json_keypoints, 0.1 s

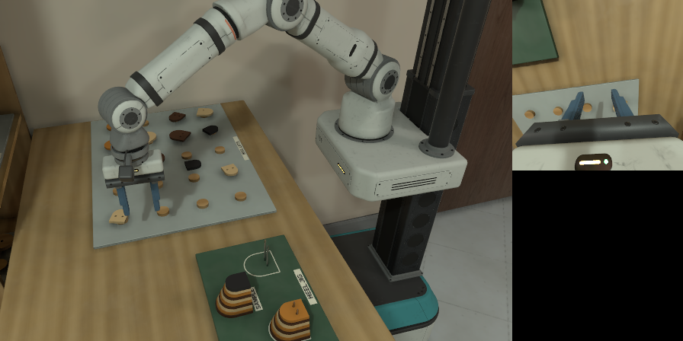R 684 246 103, 0 1 -100, 100 0 0, 50. Base. Camera 630 1005 709, -20 -79 -58, -97 25 0
{"arm": {"points": [684.0, 245.3, 223.4, 648.4, 246.3, 103.5, 718.9, 245.9, 103.3]}, "base": [0.0, 0.0, 0.000]}

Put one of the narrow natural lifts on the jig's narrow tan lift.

{"arm": {"points": [720.6, 199.7, 207.4, 686.7, 209.0, 87.3, 755.0, 191.5, 87.4]}}
